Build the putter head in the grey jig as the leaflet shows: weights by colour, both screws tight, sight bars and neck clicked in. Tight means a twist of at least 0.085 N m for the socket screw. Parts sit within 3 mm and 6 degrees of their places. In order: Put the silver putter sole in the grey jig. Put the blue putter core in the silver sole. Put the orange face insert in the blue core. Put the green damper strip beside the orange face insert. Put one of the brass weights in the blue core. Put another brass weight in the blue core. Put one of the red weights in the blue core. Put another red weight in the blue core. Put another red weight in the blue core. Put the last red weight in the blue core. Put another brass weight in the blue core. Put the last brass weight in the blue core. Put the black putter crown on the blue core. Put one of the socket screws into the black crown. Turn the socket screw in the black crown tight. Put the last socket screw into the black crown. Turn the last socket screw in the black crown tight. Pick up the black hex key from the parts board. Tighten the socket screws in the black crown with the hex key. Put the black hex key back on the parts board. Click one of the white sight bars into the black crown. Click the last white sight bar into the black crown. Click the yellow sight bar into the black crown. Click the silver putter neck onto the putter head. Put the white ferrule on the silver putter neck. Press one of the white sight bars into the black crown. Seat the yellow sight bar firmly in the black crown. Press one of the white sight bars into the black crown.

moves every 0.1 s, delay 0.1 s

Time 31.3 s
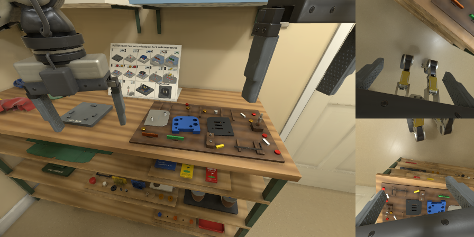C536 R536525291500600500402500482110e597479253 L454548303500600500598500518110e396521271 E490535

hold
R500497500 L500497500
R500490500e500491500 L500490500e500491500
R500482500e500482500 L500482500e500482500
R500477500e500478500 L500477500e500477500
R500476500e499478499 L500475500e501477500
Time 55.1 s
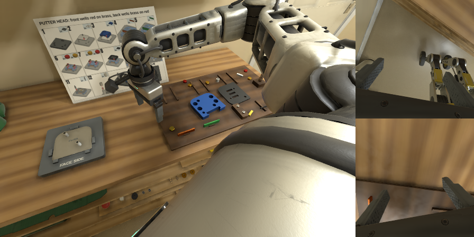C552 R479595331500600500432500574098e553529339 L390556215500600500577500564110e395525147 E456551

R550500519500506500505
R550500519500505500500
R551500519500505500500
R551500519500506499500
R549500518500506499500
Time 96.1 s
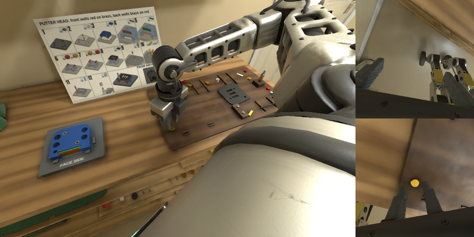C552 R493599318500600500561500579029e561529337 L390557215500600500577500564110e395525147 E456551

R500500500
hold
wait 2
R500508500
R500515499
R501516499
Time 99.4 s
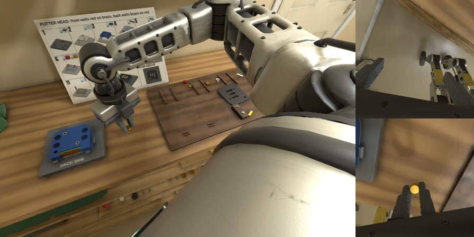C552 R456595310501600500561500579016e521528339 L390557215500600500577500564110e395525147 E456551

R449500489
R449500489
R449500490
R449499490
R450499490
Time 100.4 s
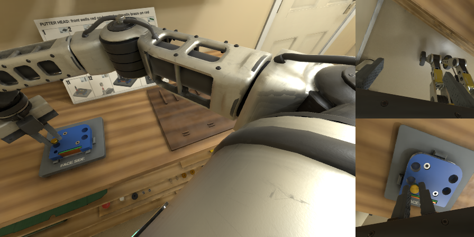C552 R405596299501600499561500579016e476533310 L390557215500600500577500564110e395525147 E456551

R500507501
hold
hold
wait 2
R500502501
R500504501
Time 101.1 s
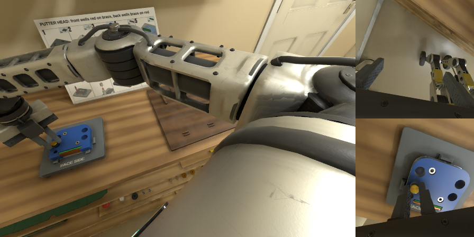C552 R404599299500600500561500579016e475534308 L390557215500600500577500564110e395525147 E456551

R501505500
R500505500
R500503500
hold
hold
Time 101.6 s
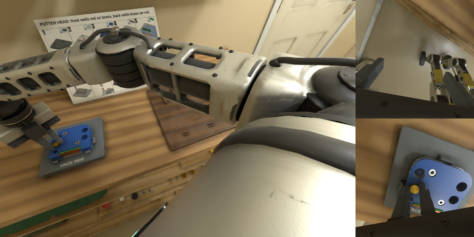C552 R404601299500600500561500579016e475536308 L390557215500600500577500564110e395525147 E456551

hold
R500500500500500500515
R500500500500500500509
R500499500
R500495500
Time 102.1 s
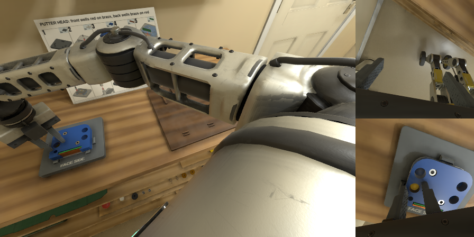C552 R404601299500600500561500579025e475536308 L390557215500600500577500564110e395525147 E456551

R501490501
R512488506
R525490512
R537494519
R544498522
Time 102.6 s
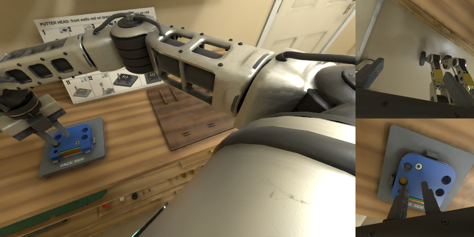C552 R412596303500600500561500579025e480533315 L390557215500600500577500564110e395525147 E456551

R547500524
R548499524e544493531
R548499524e547491526
R548500524
R548500525
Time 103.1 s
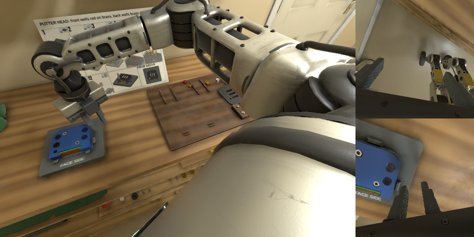C552 R440595317499600500561500579025e509528335 L390557215500600500577500564110e395525147 E456551

R547500525
R547501525
R547501525
R548501524
R547500524500500500504
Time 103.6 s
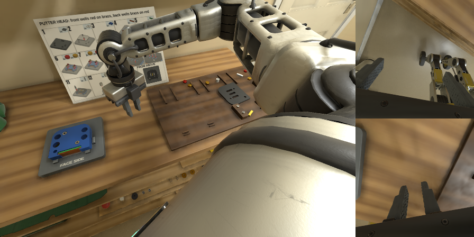C552 R466595331500600500561500579025e536528341 L390557215500600500577500564110e395525147 E456551

R546499524
R546499524
R547500524
R547501524
R547500524
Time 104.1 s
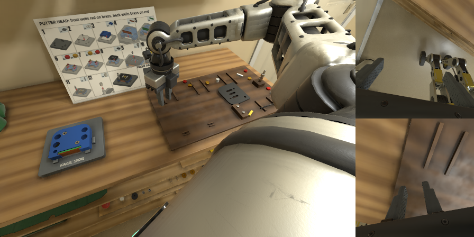C552 R489595343499600500561501579029e558529338 L390557215500600500577500564110e395525147 E456551

R547500524
R547500524500500499503
R547501524
R547501524500500500495
R547500524
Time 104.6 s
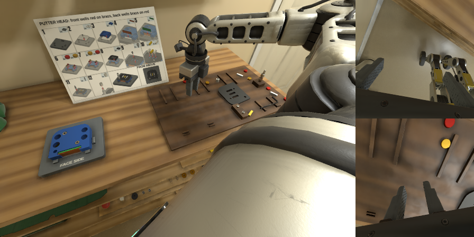C552 R514595356499600500561500579030e578530328 L390557215500600500577500564110e395525147 E456551

R547500524
R547500524
R547500524
R547500524
R547501524500500499504
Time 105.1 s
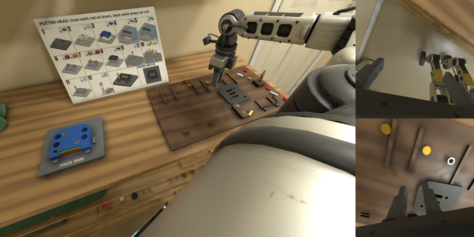C552 R543595371499600500561501579027e591530317 L390557215500600500577500564110e395525147 E456551

R547500524e506504493 Le499500500
R546500524
R546499524
R547500523
R546500523
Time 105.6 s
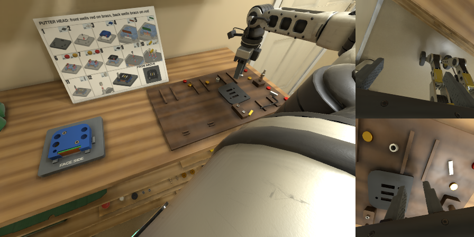C552 R566595382499600499561501579031e592531316 L390556215500600500577500564110e395525147 E456551

R541503522
R535505519501500500503
R522508512
R510510506501500499495
R503507502
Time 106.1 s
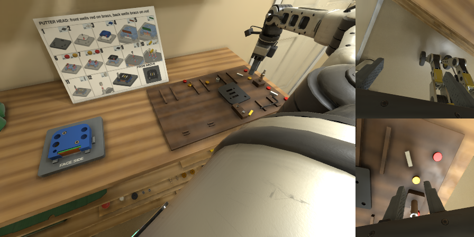C552 R584598392499600500561501579034e588531320 L390556215500600500577500564110e395525147 E456551

hold
R500500500
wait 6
R499500500
hold
hold
hold
R499508501
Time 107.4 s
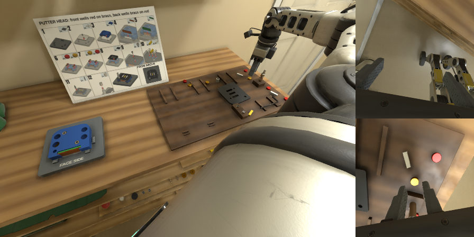C552 R584599392500600500561500579029e587531321 L390556215500600500577500564110e395525147 E456551

R499516501
R500517501
R500513500
R500508499
hold
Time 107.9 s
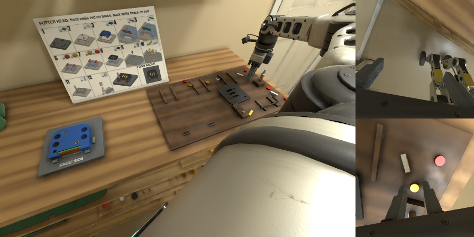C552 R584606392500600500561500579029e585531322 L390556215500600500577500564110e395525147 E456551

hold
R500500500500500500471
hold
hold
hold
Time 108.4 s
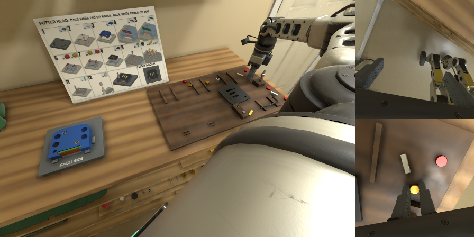C552 R584606392500600500561500579016e585532322 L390556215500600500577500564110e395525147 E456551

R500499500
R500495500
R501491500
R500493500
R500497500
hold
